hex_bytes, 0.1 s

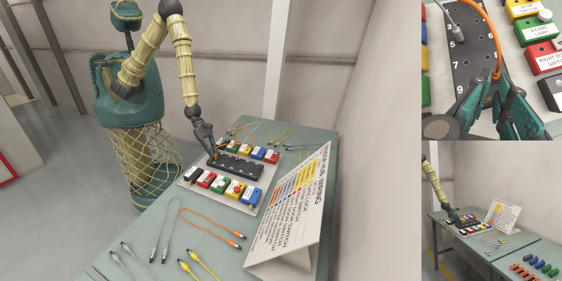R -17 575 816, 40 81 -42, -85 17 -50, 14. Base. Camera 1510, -3 52 85, 100 5 0

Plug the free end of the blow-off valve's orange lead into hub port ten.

7EE80781E800800800FFF800800800
